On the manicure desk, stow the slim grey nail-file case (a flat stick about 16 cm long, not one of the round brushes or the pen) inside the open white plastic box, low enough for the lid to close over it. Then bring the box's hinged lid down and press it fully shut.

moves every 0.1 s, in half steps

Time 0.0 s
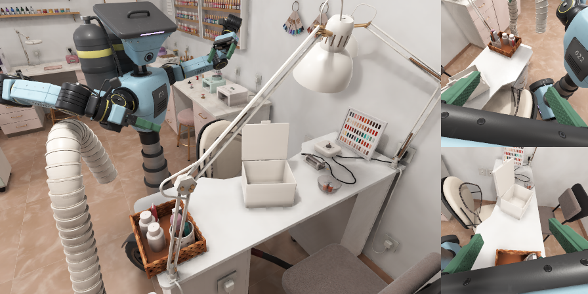C532 R446588421575556534557469424110e339563438 L496567547465562430426527561110e495586635

hold
R500498500 L500498500
R500490500e500490500 L500490500e500490500
R500480500e500480500 L500480500e500480500
R500472500e500472500 L500472500e500472500
R500466500e500466500 L500466500e500466500
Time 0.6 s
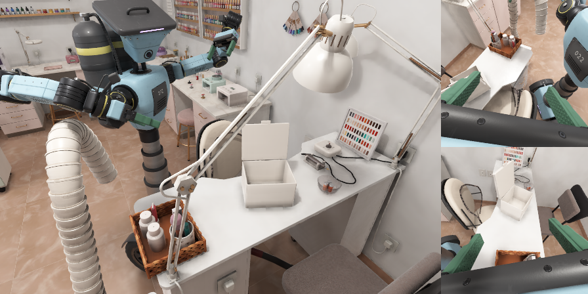C532 R446584421575556534557468424110e339559438 L496563547465562430426527561110e495582635

R500458500e500460500 L500458500e501460498
R500450500e500456500 L500450500e500454497
R500450500e502456501 L500450500e500452497
R500456500e502458501 L500456500e500458497
R500464500e500462500 L500464500e500464500
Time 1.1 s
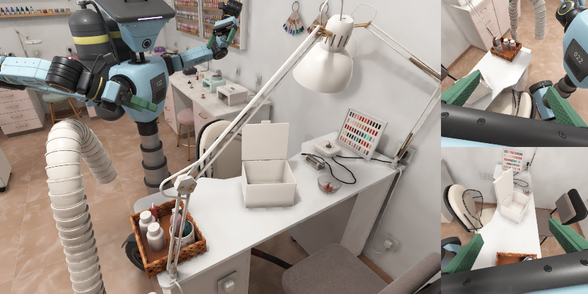C532 R446571421575556534557468424110e339547438 L496551548465562430426527561110e495570634

R500464500e498462499 L500464500e500462500
R500460500e500460500 L500460500e499458502
R500460500e500462500 L500460500e500460500
R500464500e500462500 L500464500e500464500
R500462500e500462500 L500460500e500462500
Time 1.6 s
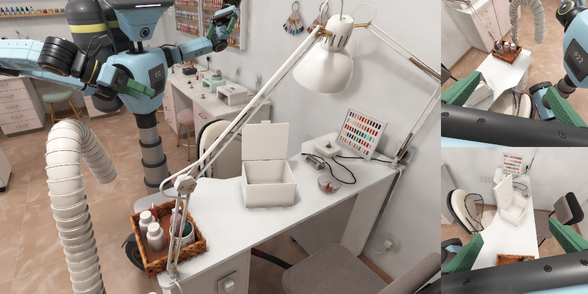C532 R446561421575556534557468424110e339537438 L496540547465562430426527561110e495559634

R500460500e500462500 L500460500e500460500
R500460500e500462500 L500462500e500462500
R500462500e500462500 L500464500e500462500
R500464500e500462500 L500462500e500462500
R500464500e500462500 L500462500e500462500
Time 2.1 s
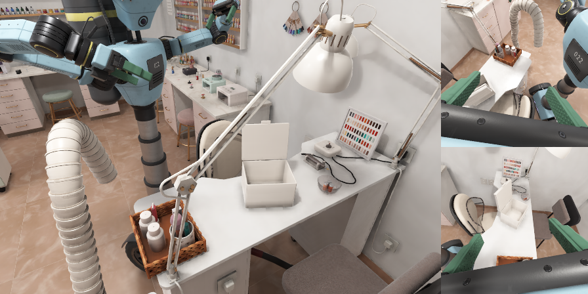C532 R446550421575556534557468424110e339526438 L496529548465562430426527561110e495549634

R500464500e500462500 L500464500e500464500
R500462500e500462500 L500462500e500462500
R500464500e500462500 L500464500e500462500
R500462500e500462500 L500464500e500462500
R500462500e500462500 L500462500e500462500
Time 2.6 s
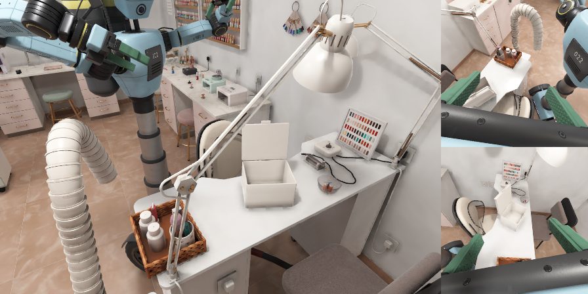C532 R446540421575556534557468424110e339516438 L496519548465562430426527561110e495538634

R500462500e498462499 L500462500e500462500
R500460500e498460499 L500460500e500460500
R500458500e500458500 L500456500e500456500
R500460500e500458500 L500458500e500458500
R500462500e500460500 L500462500e499460502
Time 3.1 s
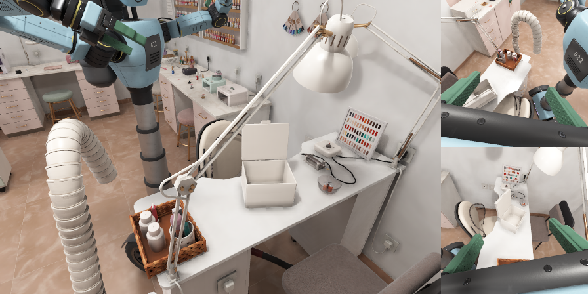C532 R446529421575556534557468424110e339504438 L496508548465562430426527561110e495527634

R500468500e498462499 L500468500e500466503
R500476500e498468499 L500476500e499474504
R500486500e500480500 L500486500e500484503
R500494500 L500496500e500494500
hold
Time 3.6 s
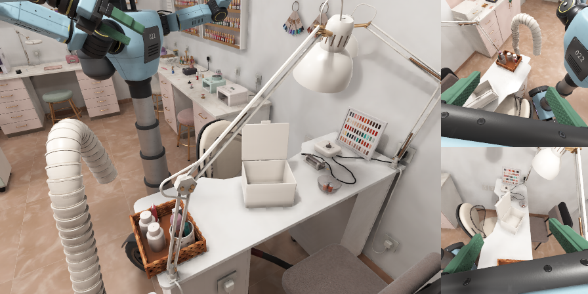C532 R446524421575556534557468424110e339498438 L496503548465562430426527561110e495521635

hold
hold
R482504494500508500500
R462510485500518500497
R438514480500526500507e446512550
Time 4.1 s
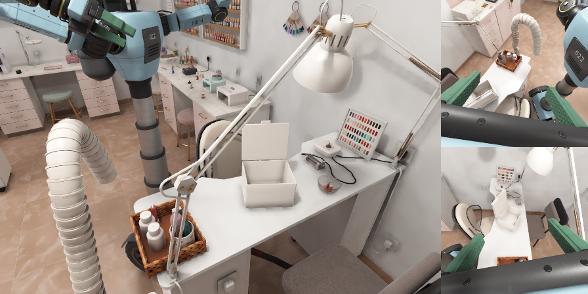C532 R440525419578556527550468419107e335498442 L496503547465562430426527561110e495521635

R422518475500532500500e433534555
R418520470500534500500e432548557
R418520467500536500496e439554557
R425520467500536503500e448552554
R432520468500536503500e458558544
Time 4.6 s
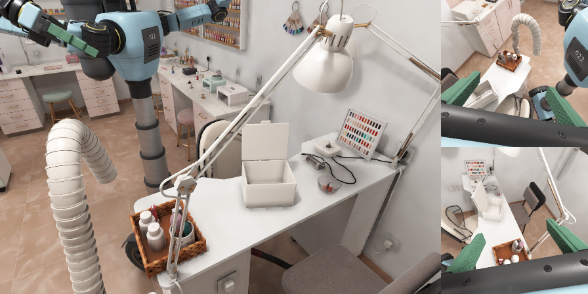C532 R418530411583556500521469407103e318510457 L496502548465562430426527561110e495521635

R439520465500536503500e464584526
R444520464500536503495e476598510
R450520464500536503500e486592505
R457520464500536503500e492584501
R464520464500536503500e500570497 Le500498500
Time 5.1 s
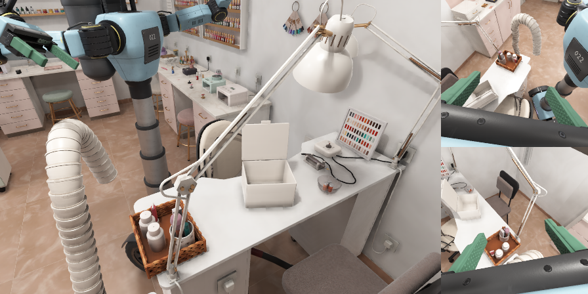C532 R404536401577557472489469406098e311535461 L496502547465562430426527561110e495521635

R470520466500536503495e504552498
R476522465502536504500e502540497
R481524464502536504500e502524497
R488526466500536503500e504518495
R495526466500536503495e505514489
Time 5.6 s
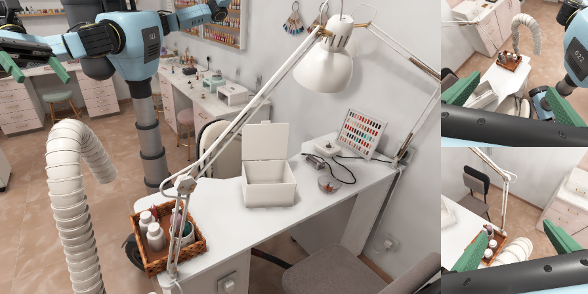C532 R399543391562559449458470414088e312545460 L496502547465562430426527561110e495521635

R502532470502536504500e512512477
R511534471503536502497e515510469
R520538473502536501500e519500464
R528542476502538501497e522488456
R539552481503538502500e528482444
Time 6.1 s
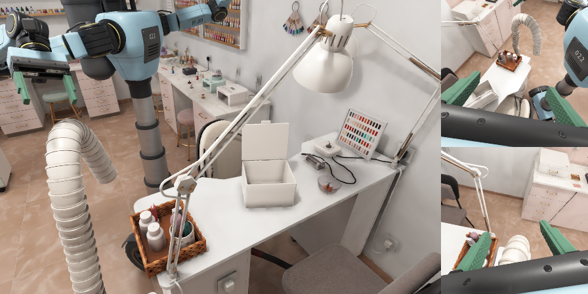C532 R403552384543561434434470431082e317546452 L496502547465562430426527561110e495521635

R547562487504536501496e541486433
R555568493503534500500e553492427
R562574500504532498497
R563578509507528498500
R561582515507524498500
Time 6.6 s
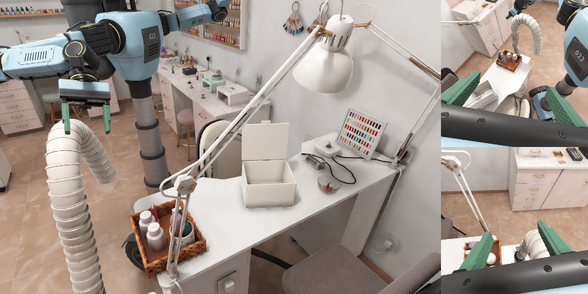C532 R420574384520565427415474454075e332542432 L496502547465562430426527561110e495521635

R559582521506518495500
R557584527508514493495
R556584531509512494500
R554584534509510494500
R552584538510508493500
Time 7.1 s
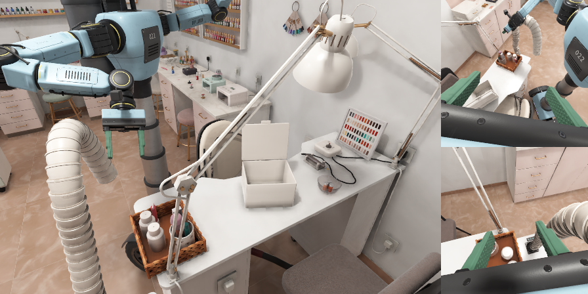C532 R435597391514569429409482464070e354539417 L496502547465562430425527561110e495521635

R549586541510506493496
R545586543510504493500
R543586543511502491500
R542586548511502491500
R542586548511500491496
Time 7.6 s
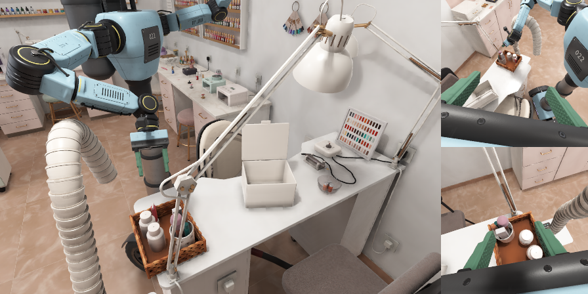C532 R448621404518574435407492465062e379540410 L496502547465562430426527561110e495521635

R541588542510500493500
R538592530510500493496
R534592508509500494500
R529586487505500496500
R523564479
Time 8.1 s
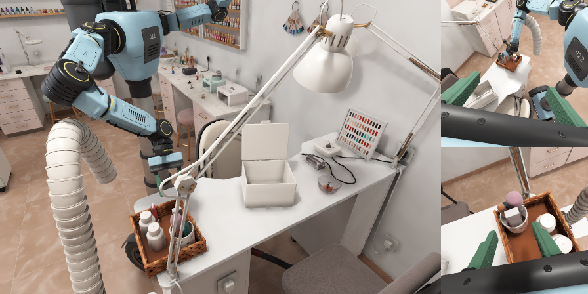C532 R457645406521577440406499465058e398549412 L496502547465562430426527561110e495521635

R514542478e525512506
R506520485503500500500
R502504494503500500503
R500498500500500500500
R499498502500500500495
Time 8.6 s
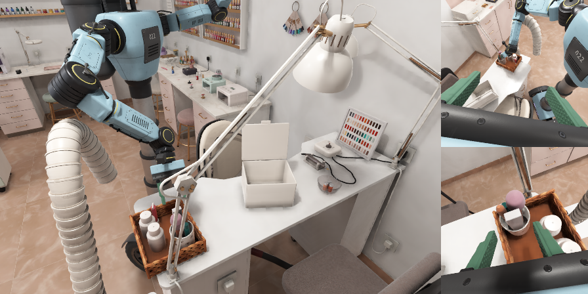C532 R459649404522578441406500465061e402551413 L496502548465562430426527561110e495521635

hold
hold
hold
R504514488500500500497
R508530479500498500493
R510540475
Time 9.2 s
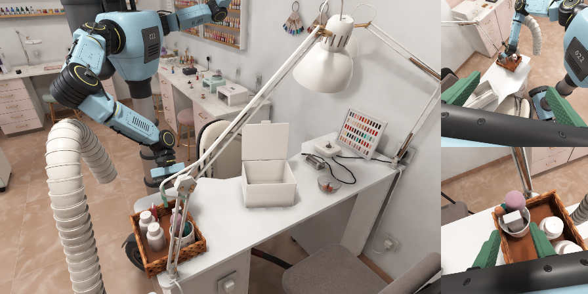C532 R459652401522578441406500465049e403553413 L496502548465562430426527561110e495521635

R510538473500500500497
R508534476
R507528480
R504516488500498500500
R501504496
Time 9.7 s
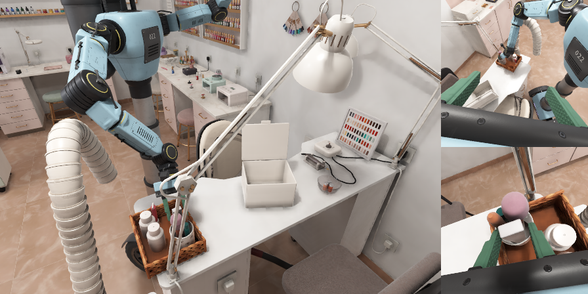C532 R461660396522578441407500464046e407557415 L496502547465562430426527561110e495521635

hold
R499500502500500500493
hold
hold
R500500500500500500493
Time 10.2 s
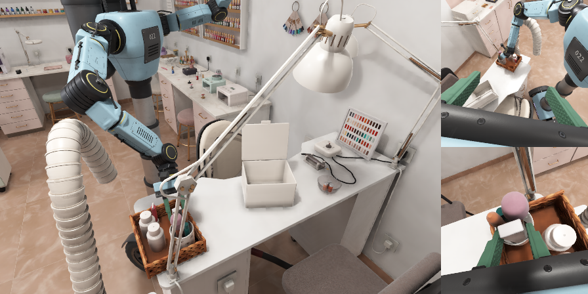C532 R461661396522578441407500464039e406557415 L496502547465562430426527561110e495521635

hold
R500500500500500500493
hold
hold
R500498500
R500482500500500500493
